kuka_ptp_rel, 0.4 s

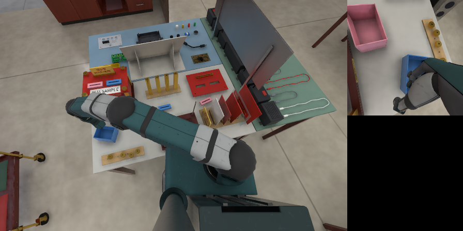R joints -68 76 52 53 -157, 335 611 900, 43 42 -80, -57 -56 -60, 0, tips 15 26 123, 20 39 66, 5 40 64. Torso joints 788. Base. Head 0 66. Camera 1 174 1717, 41 0 -91, 0 -100 0

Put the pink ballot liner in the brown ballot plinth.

PTP_REL {A1 0.19, A2 0.22, A3 -0.36, A4 0.21, A5 -0.19}
SET_base({forward -73.9, left 6.1, turn_left -9.83})
